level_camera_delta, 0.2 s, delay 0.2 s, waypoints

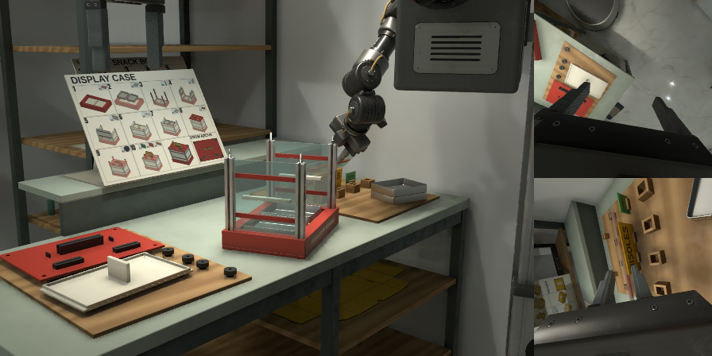R 196 315 1720, -27 67 69, 54 70 -46, 30. L -180 28 831, 0 100 0, -38 0 -93, 110. Base. Camera 454, 0 22 98, 100 0 0

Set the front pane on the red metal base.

R499505505499499499500 L500499501 B500500500
